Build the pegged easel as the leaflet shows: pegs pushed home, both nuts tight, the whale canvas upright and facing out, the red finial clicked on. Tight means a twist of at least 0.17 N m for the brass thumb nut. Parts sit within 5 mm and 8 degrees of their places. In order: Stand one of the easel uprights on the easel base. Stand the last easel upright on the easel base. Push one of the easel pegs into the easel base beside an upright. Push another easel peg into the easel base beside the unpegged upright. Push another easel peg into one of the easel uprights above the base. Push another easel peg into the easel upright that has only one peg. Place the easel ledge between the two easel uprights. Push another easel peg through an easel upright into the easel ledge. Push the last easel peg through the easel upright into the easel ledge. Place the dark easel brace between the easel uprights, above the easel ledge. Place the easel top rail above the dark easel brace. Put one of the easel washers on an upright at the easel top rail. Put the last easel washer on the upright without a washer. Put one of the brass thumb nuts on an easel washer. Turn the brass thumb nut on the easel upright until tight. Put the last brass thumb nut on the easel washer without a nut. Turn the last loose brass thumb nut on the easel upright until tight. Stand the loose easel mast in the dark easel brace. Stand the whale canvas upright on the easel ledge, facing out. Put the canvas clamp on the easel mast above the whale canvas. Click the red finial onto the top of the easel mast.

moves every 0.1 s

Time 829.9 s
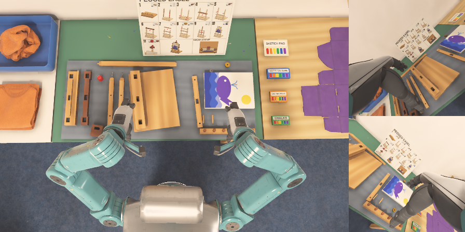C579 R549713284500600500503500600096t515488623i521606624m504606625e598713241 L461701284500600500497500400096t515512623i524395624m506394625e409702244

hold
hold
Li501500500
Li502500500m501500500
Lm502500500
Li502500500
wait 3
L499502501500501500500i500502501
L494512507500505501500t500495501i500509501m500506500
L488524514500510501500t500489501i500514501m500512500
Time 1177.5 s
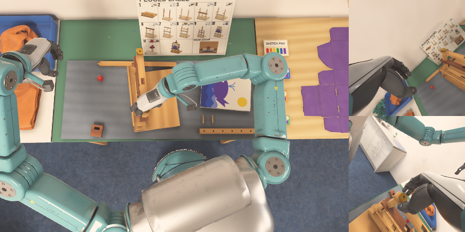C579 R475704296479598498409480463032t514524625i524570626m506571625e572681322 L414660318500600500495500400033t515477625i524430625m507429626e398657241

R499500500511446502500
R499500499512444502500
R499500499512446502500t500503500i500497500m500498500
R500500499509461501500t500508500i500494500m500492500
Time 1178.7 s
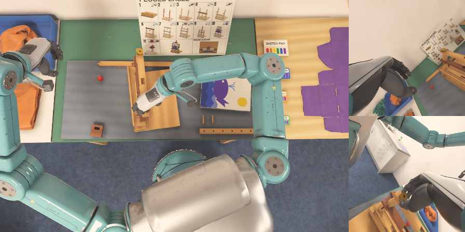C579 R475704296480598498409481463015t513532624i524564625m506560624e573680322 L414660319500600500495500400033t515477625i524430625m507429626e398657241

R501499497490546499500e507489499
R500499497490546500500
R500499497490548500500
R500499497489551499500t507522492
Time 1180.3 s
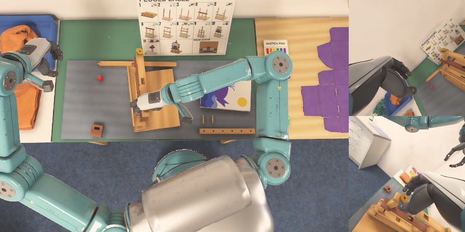C579 R475704295480598498403480486032t514524624i524571625m507571625e575676322 L414660318500600500495500400033t515477625i524430625m507429626e398657241

R499500501510455502500e482519501
R499500500511451502500
R500500500511447501500
R499500500512444501500
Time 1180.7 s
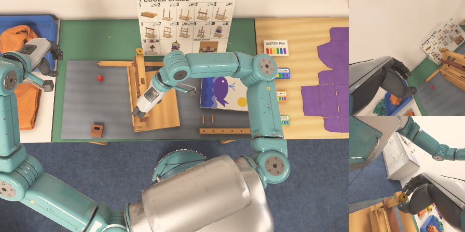C579 R474704296479598498436484425031t514524624i524570625m507570626e565683322 L414660318500600500495500400033t515477625i524430625m507429626e398657241

R499500499512446501500t501501500i500498500m500497499
R499500499509461501500t501507500i500493500m500494499
R500500500505480500500t501510500i500490500m500495500
R501500500502493500500i500495500m500496500
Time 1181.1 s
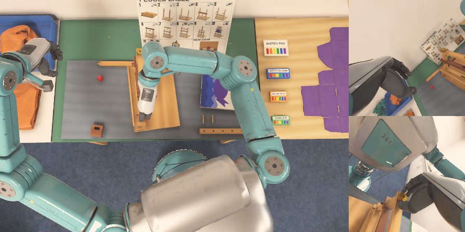C579 R474704296478598497484493401023t515527624i524566625m507566625e550682320 L414660318500600500495500400033t515477625i524430625m507429626e398657241

Rt500497500i499500500m500496500
Rm500495500
R500501500501500499500t501508498i499494499m500498499
Rt502518495i499489497m499495497
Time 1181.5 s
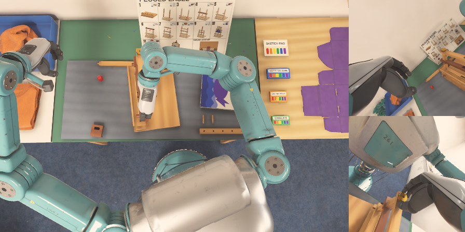C579 R474704295479598497488495401020t515528624i523565626m507561625e549682320 L414660318500600500495500400033t515477625i524430625m507429626e398657241

Rt502523493i499488496m499493496
Rt502516496i499490497m499495498
R500500500499502500500
R501500500496518500500t503515496e518501505
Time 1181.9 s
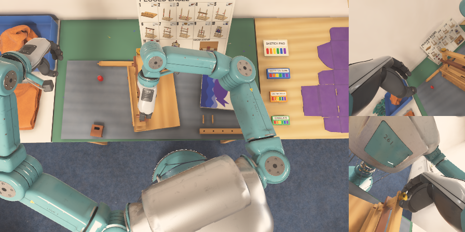C579 R474704296479598497487495401016t514531624i524564626m506560624e549682320 L414660318500600500495500400033t515477625i524430625m507429626e398657241

R501500500493537499500i498489497
R502500500490548499500t503517495
R501500499489550499500t504519494i497488496m500495498
R501500499489549499500t505521492i497487495m500493497e540491502
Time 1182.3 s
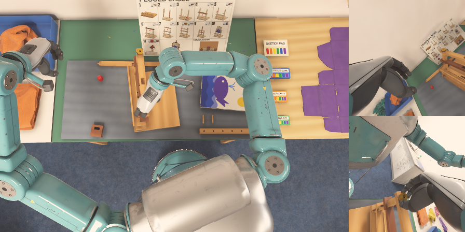C579 R474704296479598499439486422015t513531624i524564626m505560624e565683322 L414660318500600500495500400033t515477625i524430625m507429626e398657241

R500500499489548499500t505522492i498486495
R500500498490547500500
R501500498490546500500t505521493i498487496e512490499
R500499498492536500500t503510497i498494498m500497499e501500500
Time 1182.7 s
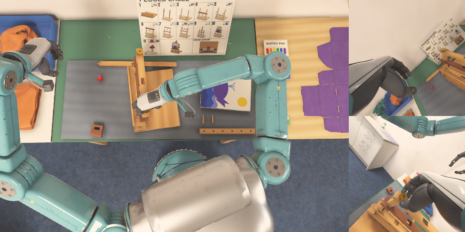C579 R475704296480598498403480488015t513532624i525563625m506560624e575677322 L414660318500600500495500400033t515477625i524430625m507429626e398657241

R499499499495521500500t500499500i499500500m499500500
R499500499500498500500t500499500i499501500m500501500
R500500500506474501500t500499500i500502500m500502500
R500500501509459501500t501499500i500502500m500502500
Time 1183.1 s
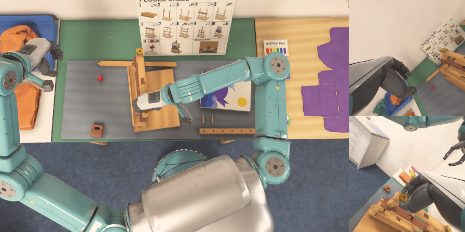C579 R475704295480598498403480490019t513529624i524565626m505561624e575679322 L414660318500600500495500400033t515477625i524430625m507429626e398657241

R499500501510454501500t500497500i500503500m500504500
R499500500510452502500t501494500i500505500m501507501
R499500500510451502500t501495500i500504500
R499500500511450501500i500502500
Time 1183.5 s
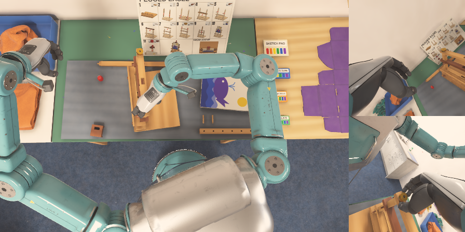C579 R475704296479598498432484429029t514525624i524570626m506568625e566684322 L414660318500600500495500400033t515477625i524430625m507429626e398657241

R499500500511450501500t501499500
R499500500510456501500t501506500i500494500m500496500
R499500500506472501500t501508500i500489500
R500500500502494500500i500494500m500495500
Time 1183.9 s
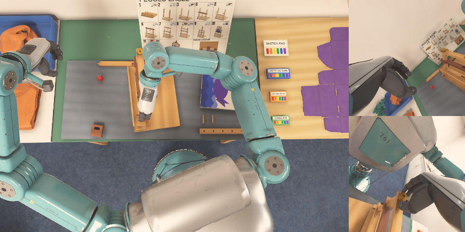C579 R474704295478598497484493402023t515528624i524566626m506566625e550683320 L414660318500600500495500400033t515477625i524430625m507429626e398657241

R501500501497522499500i500494499m500495500e521500505
R501500501492541498500t500499500i499499499m500495500
R502500500490549499500t501502499i499496499m500499500
R501501500489550499500t502511497i499493498m500497498
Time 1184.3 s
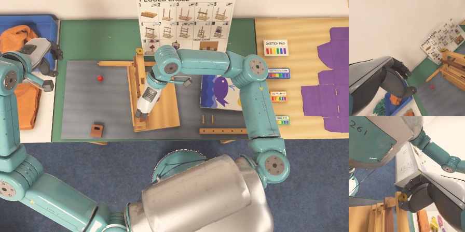C579 R474704296479598498442486420020t514528625i524564626m506562625e562684322 L414660318500600500495500400033t515477625i524430625m507429626e398657241

R501500500489550499500t503521494i498489497m500494497e538489502
R500500500489549499500t503524492i498488496m500491495
R500500499490547500500
R500500499491543500500t503517495i498490497m499492497e506494499
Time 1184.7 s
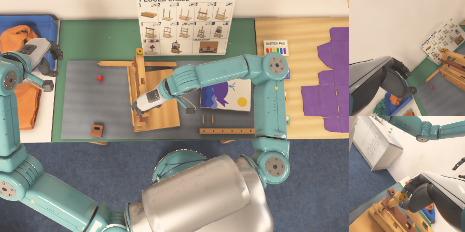C579 R475704296480598498404480479016t514531624i524562625m507562624e574678322 L414660318500600500495500400033t515477625i524430625m507429626e398657241

R500499499493530500500t501505498i499497499m500497499
Rt500499500i500501500m500501500
R500500500502487500500t500498500i500502500m500501500
R500500500507465501500t501499500i500502500m500502500
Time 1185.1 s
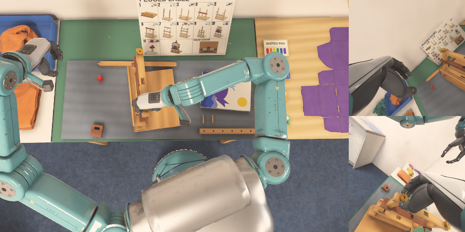C579 R475704295480598498402480498020t514529624i524564626m506563625e574679322 L414660318500600500495500400033t515477625i524430625m507429626e398657241

R500500501510454501500t501498500i500503500m500502500
R499500501510452502500t500495500i500506500m500506500
R499500500510451502500t500495500i500505500
R499500500511451502500t501497500
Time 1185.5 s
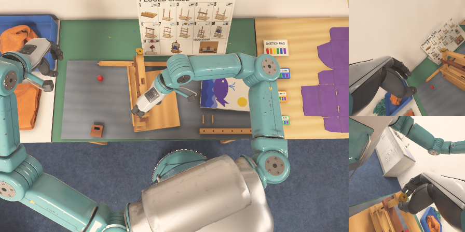C579 R474704296479598497426483435029t514525624i524569626m506568625e567684322 L414660318500600500495500400033t515477625i524430625m507429626e398657241

R499499500511450502500
R499500500511451501500
R499500500508466500500
R500500500504485500500
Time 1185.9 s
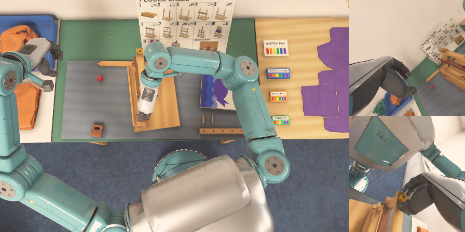C579 R474704296479598497480493402031t515524624i524570626m506569625e551683320 L414660318500600500495500400033t515477625i524430625m507429626e398657241

R501500500
hold
hold
R501501500
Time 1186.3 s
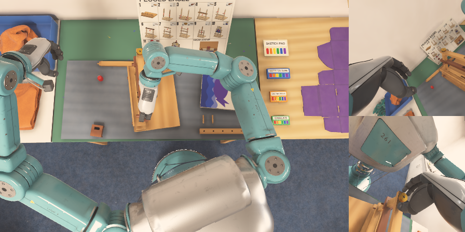C579 R474704296479598497483494402031t515524624i524570626m506569625e550683320 L414660318500600500495500400033t515477625i524430625m507429626e398657241

R502501500t500502501i500496500m500498501
R502501501t500508501i500491500m500493501
Rt500503500i499498500m500499500
Rt501514496i499492498m500493497
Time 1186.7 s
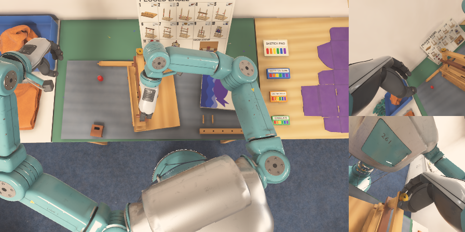C579 R475704296479598498483494402023t515527625i524565626m506566626e551683320 L414660318500600500495500400033t515477625i524430625m507429626e398657241

Rt500505499i500498499m500495499
Rt500499500i500499500m500499500
Rt501509498i499494499m500496499
R500500500t502522492i498489497m500491496
R500500500499504500500t502524491i498489496
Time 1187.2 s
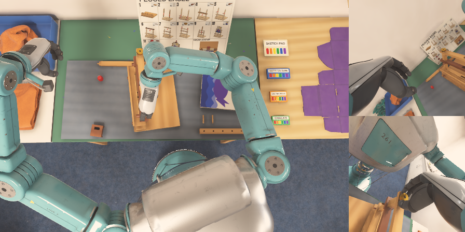C579 R475704296479598498482494402018t515531624i524563625m506564625e551684320 L414660318500600500495500400033t515477625i524430625m507429626e398657241

R500500500495522499500t502522492i498489496m499489496
R501500499492538499500i498488496e534505506
R501500499493530499500t503523492m499488495
Rt503526490i498487496m500486494
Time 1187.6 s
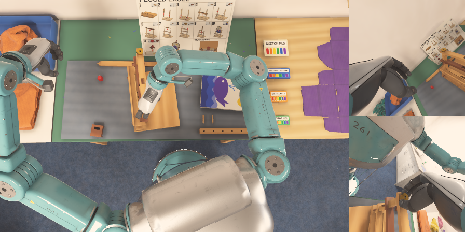C579 R475704296479598498450488414016t515532624i524562625m506564625e561685322 L414660318500600500495500400033t515477625i524430625m507429626e398657241

R499499500499502500500t503527489i498487496
hold
hold
hold
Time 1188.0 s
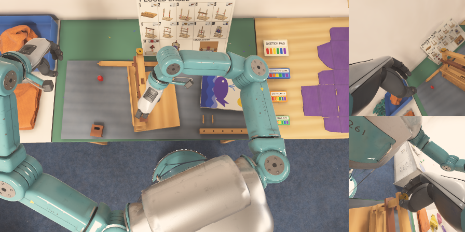C579 R475704295479598497447486417016t515532624i524562625m507564625e561685322 L414660318500600500495500400033t515477625i524430625m507429626e398657241

R500500500
hold
R500500500498511500500
R500500500494531499500
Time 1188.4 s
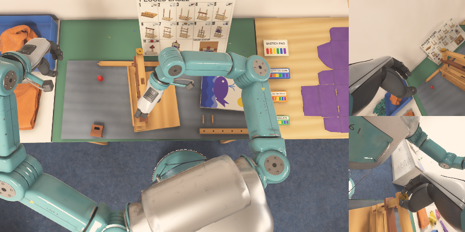C579 R475704295479598498437485424016t515532624i524562625m507564625e562685322 L414660318500600500495500400033t515477625i524430625m507429626e398657241

R501500500493534499500e528494502
R501500500496519500500t504528488i497486495m499485493
Rt504529487
hold
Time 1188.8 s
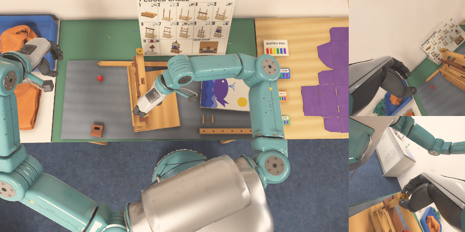C579 R475704295479598498421482442015t516532624i524562625m507564625e569684322 L414660318500600500495500400033t515477625i524430625m507429626e398657241

Rt504529488
R500500500499503500500t503522492i498489496m499488495
R500500500496519499500t502520493i498490497m499489496
R500500500493535499500t502520493
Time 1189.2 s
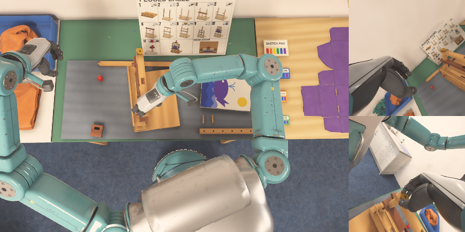C579 R475704295480598498411481458016t516532624i524562625m506564625e571683322 L414660318500600500495500400033t515477625i524430625m507429626e398657241

R500499500494529500500t502521492m500489495
R500500500497513500500t502525490i498487495m500487494
R500500500499503500500
Rt501520493i498490497m499489496
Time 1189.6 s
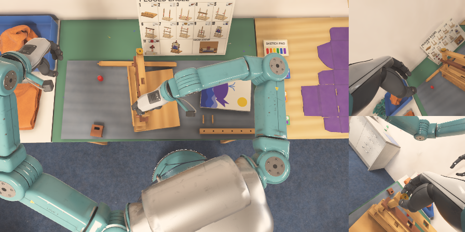C579 R475704295479598498405479476015t516532624i524562625m506564625e574680322 L414660318500600500495500400033t515477625i524430625m507429626e398657241

Ri498491497
R500500501498507500500
R500500500495523499500e499499500
R500500500493536498500e492510501
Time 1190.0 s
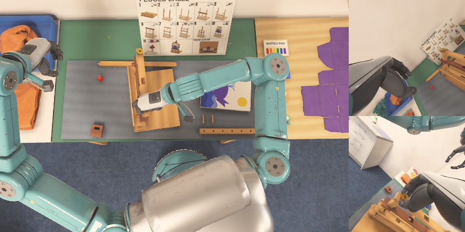C579 R475704295480598498402479497016t516532624i524562625m505564625e575680322 L414660318500600500495500400033t515477625i524430625m507429626e398657241

R499499500494528499500t502522492i498489496m500488495
R499499501497513500500t502525490i498488495m500487494
Rt503526490i498487496m500486494
Rt503528488i498487495
Rt503529487i498486495m500485493
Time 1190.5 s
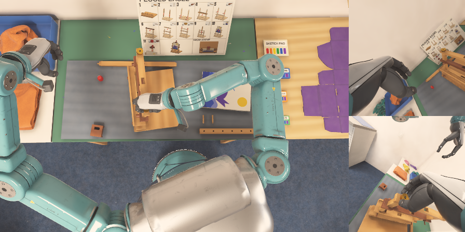C579 R475704295479598498403480516015t516532624i524561625m505564625e572683322 L414660318500600500495500400033t515477625i524430625m507429626e398657241

R500500500498509500500
R500500500494528499500t503529488
R499500500492535499500
R499500500495522500500
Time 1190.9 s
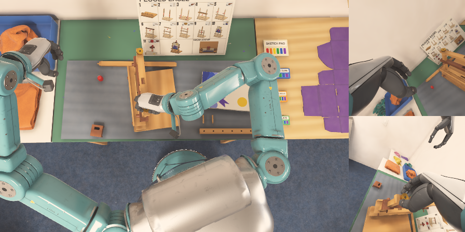C579 R475704295479598497413483546015t515533624i525561625m505564625e567681322 L414660318500600500495500400033t515477625i524430625m507429626e398657241

hold
R501500500500501500500t503527488i496487495
R500500500
hold
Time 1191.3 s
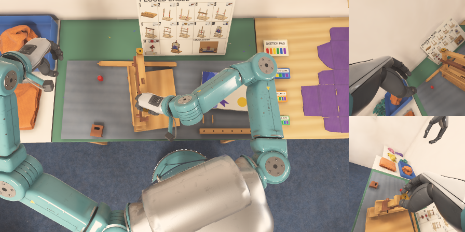C579 R475704295479598497416483552015t515532624i524561625m505564625e566680322 L414660318500600500495500400033t515477625i524430625m507429626e398657241

hold
R500500501500502499500
R500500501499505499500t504529488
R500500500499506500500
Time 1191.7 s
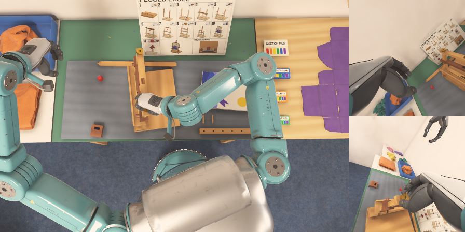C579 R475704295480598498417484553015t515532624i524561625m505564625e564680322 L414660318500600500495500400033t515477625i524430625m507429626e398657241

R500500500499506500500
R500500501499506500500
R500500501498506500500
R500500500499506500500
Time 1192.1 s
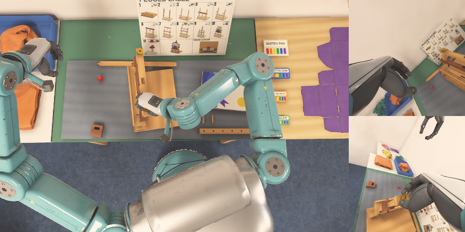C579 R475704295479598497423485561015t515532624i524561625m505564625e562679322 L414660318500600500495500400033t515477625i524430625m507429626e398657241

R500500500499506499500
R500500500499505499500
R500500501498505500500
R500500501499506500500
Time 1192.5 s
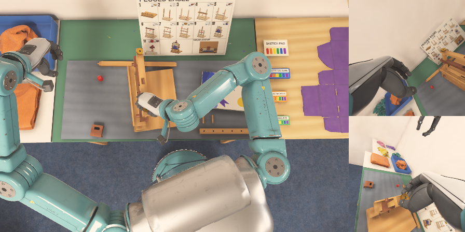C579 R475704295479598497427487567015t515532624i523561625m505564625e560679322 L414660318500600500495500400033t515477625i524430625m507429626e398657241

R500500501499506500500
R500500500499506500500
R500500500499506500500
R500500500499504500500
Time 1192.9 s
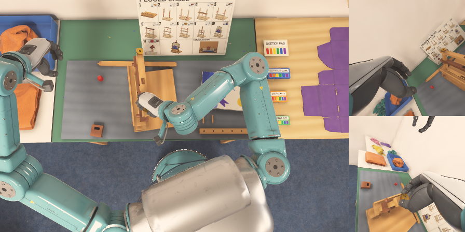C579 R475704295479598498433487573015t515532624i523561625m505564625e558678321 L414660318500600500495500400033t515477625i524430625m507429626e398657241

hold
hold
R500500501498510499500
R500500501496518499500e483490496
